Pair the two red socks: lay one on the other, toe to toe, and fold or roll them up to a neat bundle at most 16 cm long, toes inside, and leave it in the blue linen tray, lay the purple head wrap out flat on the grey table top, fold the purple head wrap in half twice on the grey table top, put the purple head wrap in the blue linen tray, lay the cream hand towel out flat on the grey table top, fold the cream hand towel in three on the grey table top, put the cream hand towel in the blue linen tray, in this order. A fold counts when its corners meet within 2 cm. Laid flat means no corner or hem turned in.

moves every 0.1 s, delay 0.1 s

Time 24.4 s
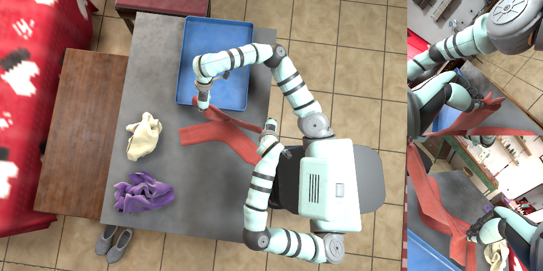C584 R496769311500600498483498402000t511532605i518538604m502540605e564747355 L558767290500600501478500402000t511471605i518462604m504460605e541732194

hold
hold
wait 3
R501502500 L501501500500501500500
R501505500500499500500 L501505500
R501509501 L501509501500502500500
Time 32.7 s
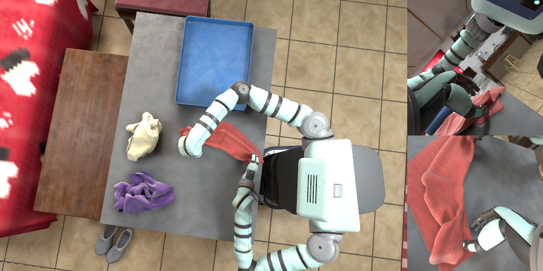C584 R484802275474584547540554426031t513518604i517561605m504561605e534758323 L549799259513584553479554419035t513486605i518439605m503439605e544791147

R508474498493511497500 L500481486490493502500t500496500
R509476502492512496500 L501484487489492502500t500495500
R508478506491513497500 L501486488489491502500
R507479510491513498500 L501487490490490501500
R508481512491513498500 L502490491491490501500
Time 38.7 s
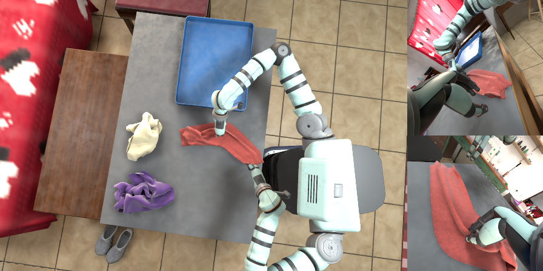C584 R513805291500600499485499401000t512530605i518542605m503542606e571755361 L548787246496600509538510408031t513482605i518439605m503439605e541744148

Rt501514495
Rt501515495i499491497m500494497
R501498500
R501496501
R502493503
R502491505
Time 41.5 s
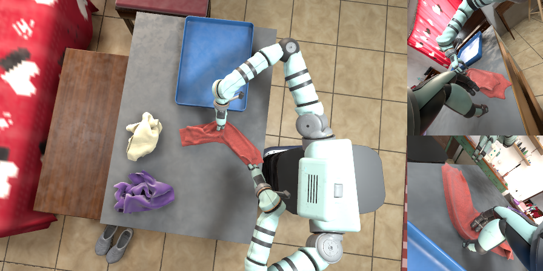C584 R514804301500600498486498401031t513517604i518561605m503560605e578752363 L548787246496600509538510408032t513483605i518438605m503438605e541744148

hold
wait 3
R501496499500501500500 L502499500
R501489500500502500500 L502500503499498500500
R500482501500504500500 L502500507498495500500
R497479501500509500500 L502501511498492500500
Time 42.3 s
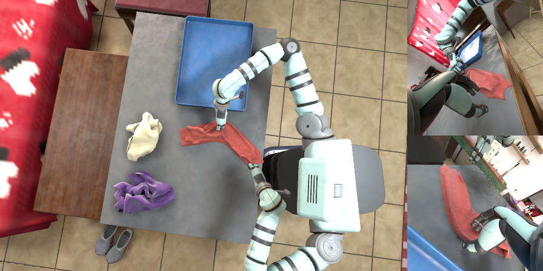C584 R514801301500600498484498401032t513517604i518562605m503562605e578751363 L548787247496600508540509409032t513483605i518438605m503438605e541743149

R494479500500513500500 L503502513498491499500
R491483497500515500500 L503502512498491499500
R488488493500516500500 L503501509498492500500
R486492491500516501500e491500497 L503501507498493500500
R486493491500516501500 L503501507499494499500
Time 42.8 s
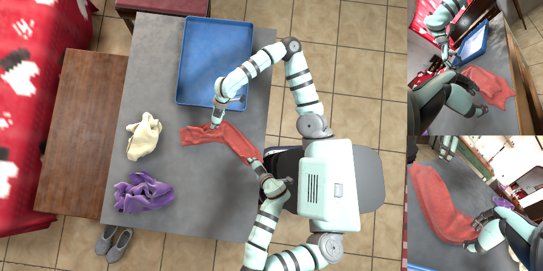C584 R509793300500600498458499409032t513517604i518562605m503562605e579749363 L549789253497600502554504416032t513483605i518438605m503438605e538738161

R485494491500516501500 L503501506499495499500
R483495491500516501500 L502501505499495499500
R483495490500516500500 L502501505499495499500
R483496490500516500500 L502502505499496500500
R483497491500516501500 L502501504500496500500
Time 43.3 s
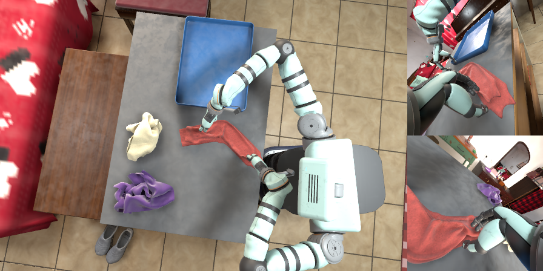C584 R499791296500600499432499426032t513517604i518562605m503562605e572750361 L549790256499600500562501422032t513483605i518438605m503438605e538734169

R483497491500516501500 L502501504500496500500
R483497492500516501500 L502502504500496500500
R483498493500516501500 L502503505500496500500
R483500493500517501500 L502503505500496500500
R482503494501517501500 L502504504500496500500
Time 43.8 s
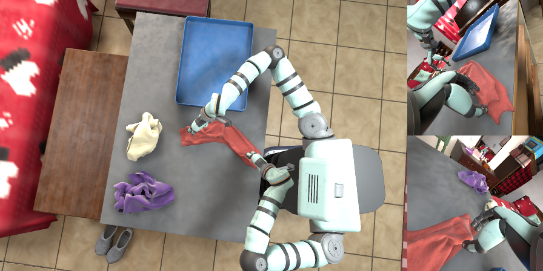C584 R488791292499600498413498451032t513517604i518562605m503562605e564752356 L550792259499600499568500427032t513483605i518438605m503438605e538733174

R482507494501516500500 L501505504500496500500
R482510494500515500500 L501505504500497500500
R483511495500515501500 L501505503500497500500
R486510496501513501500 L502505503
R490507497501510501500 L502503502501499501500
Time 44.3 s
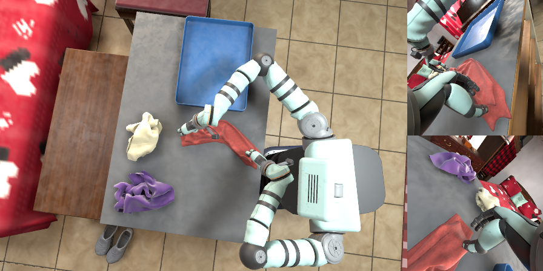C584 R478796290498600499402498479032t513517604i518562605m503562605e554754350 L550796262499600499573500432032t513483605i518438605m503438605e538733180

R494504497500506501500 L501501500
L501500499500499500500
R500499499
hold
hold
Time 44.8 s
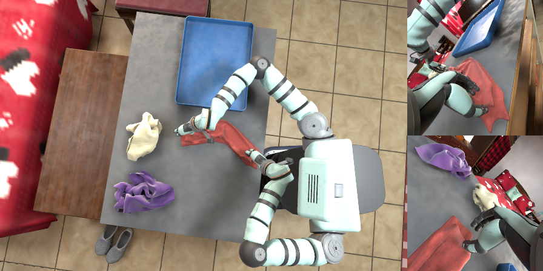C584 R475798289498600499401498486032t513517604i518562605m503562605e551756347 L550797262499600499574500433032t513483605i518438605m503438605e538734181

R502501499 L501500500
R502504499 L501503500
R501506500 L501506500
R501508500 L501507500
R502509499 L500507499
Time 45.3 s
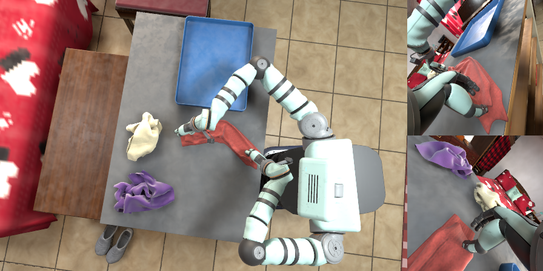C584 R476801290498600499401497486032t513517604i518562605m503562605e551757348 L550800263499600499574500433032t513483605i518438605m503438605e538735182

R502507499 L500506499
R501504499 L501505499
R501503499 L501503500
hold
hold
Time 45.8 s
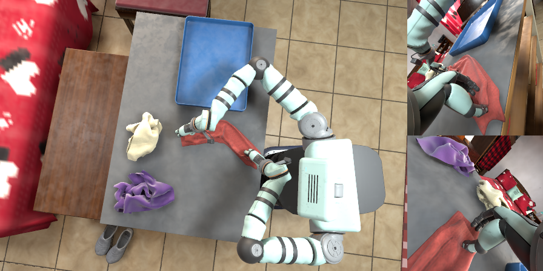C584 R476805290498600499401498486032t513517604i518562605m503562605e551759348 L549803263499600499574500433032t513483605i518438605m503438605e537738183

hold
Rt500505500i500495500m500495500 Lt500494500i500505500m500505500
hold
Rt500505500m500495500 Li500505500m500505500
Rt500504500i500495500m500495500 Lt500495500i500505500m500505500
Rt500504500i500495500m500495500 Lt500495500i500505500m500505500
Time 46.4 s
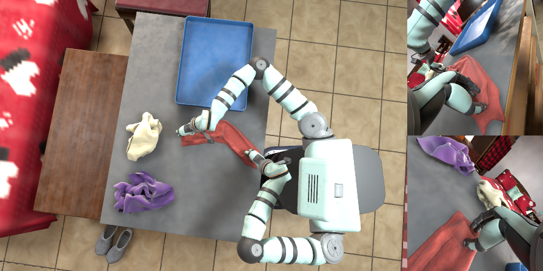C584 R476805290498600499401498486023t513522604i518557605m503557605e551759348 L549803263499600499574500433022t513478605i518443605m503443605e537738183

Rt500504500i500495500m500495500 Li500505500m500505500
Rt500504500i500495500m500495500 Lt500495500i500505500m500505500
Rt500504500i500495500m500495500 Lt500495500i500505500m500505500
Rt500504500i500495500m500495500 Lt500495500i500506500m500505500
Rt500504500i500495500m500495500 Lt500495500i500506500m500505500
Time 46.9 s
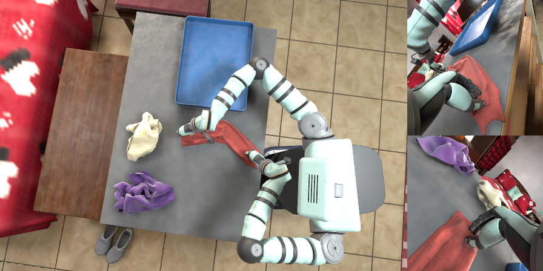C584 R476805290498600499401498486010t513527604i518549605m503549605e551759348 L549803263499600499574500433008t513471605i518450606m503450605e537738183

Rt500504500i500495500m500495500 Lt500495500i500506500m500505500
Rt500504500i500494500m500495500 Lt500494500i500506500m500506500
Rt500504500i500494499m500495500 Lt500494500i500506499m500506500
Rt500504500i500494499m500495500 Lt500494499i500506498m500506499
Rt500505500m500495500 Lm500502499
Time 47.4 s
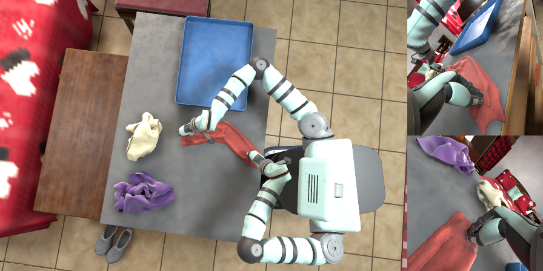C584 R476805290498600499401498486000t513532605i518542605m503542606e551759348 L549803263499600499574500433000t513465606i518458606m503458606e537738183

Rt500506500i500496499 Lt501491497i499507498m501502499
Rt500507500 Lt501487495i498509496m501503498
Rt500508499
Rt501508497i498494498m501497498 Lt502487496
R502500500t501513496i498491497m501496498 L502499499
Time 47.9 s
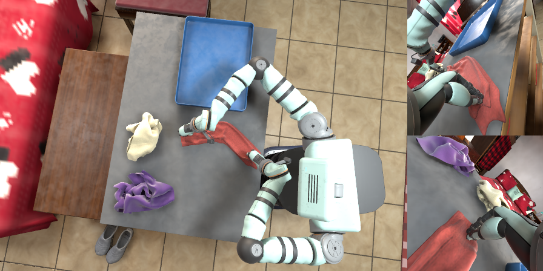C584 R476805290498600499401498486000t512535606i519542605m503539606e551759348 L549803263499600499574500433000t511464605i518461604m504459605e537738183

R502501500t501515495i498490496m501495497 L501500499
R501501499 L501500499i499507497
Rt502514495 L501500499t503486495m500505498
R501499499 Li499508497
hold
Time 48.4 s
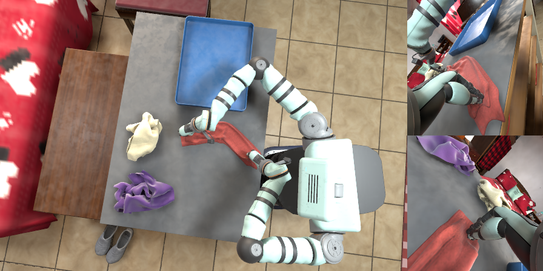C584 R476806290498600499401498486000t512537605i519540605m504538605e551759348 L550803263499600499574500433000t511463605i519461604m503460605e537738183

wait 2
R500499499 L502499499
R499499498 L503499498
R498498498 L504499497
R497498498 L504499497
R496499498 L504499497i496506497
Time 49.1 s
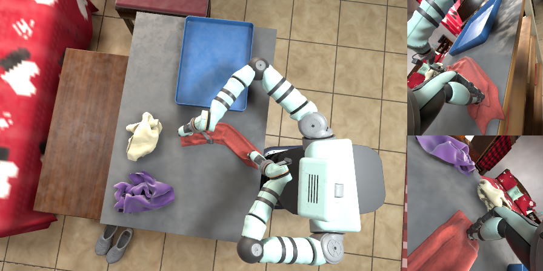C584 R475806289498600499401498486000t512537605i519540605m504537605e551759347 L550804262499600499574500433000t511461604i520462604m503460605e537738183

R497499498 L505499496
R497498498 L505499496
R497498499 L504499497
R498499499 L503499498
hold
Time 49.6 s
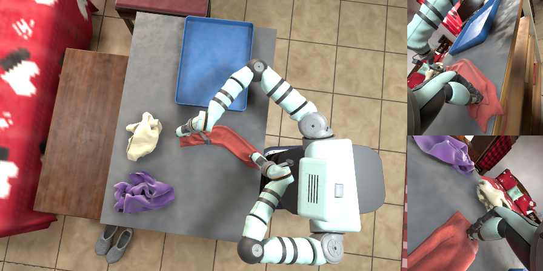C584 R473806289498600499401498486000t512537605i519540605m504537605e549760346 L552804261499600499574500433000t510460604i517461604m503460605e537737183

L502499499
hold
R500499499
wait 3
R502493500 L501496499
R502488502 L500492499500498500500
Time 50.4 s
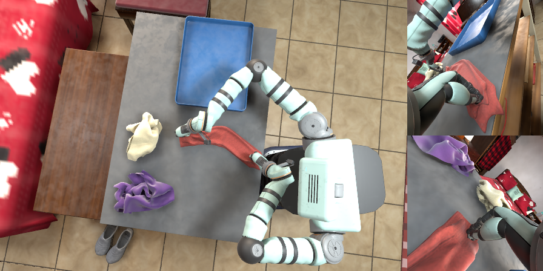C584 R472806289498600499401498486000t512537605i519540605m504537605e549760346 L552804261499600499574500433000t510460604i517461604m503460605e537737183

R502486502 L500490499
R502487502 L500490500500498500500
R501491501
hold
Rt501500499i499501500m500504500
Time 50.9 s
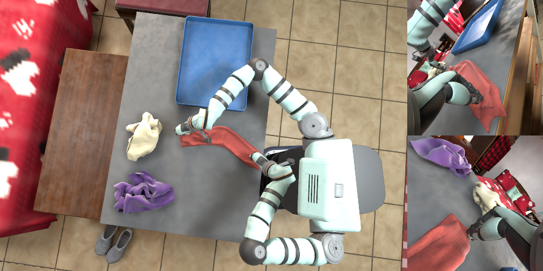C584 R473801290498600499401497486000t512537605i519540605m504537605e550758346 L552800261499600499576500435000t510460604i517461604m503460605e538734183

L501498499t503501501i501497501m501498500
Lt503502500
Li501498501
Rt501507498i499498499m500499500 Lt502503500
R501497500m500499500 Li500499501
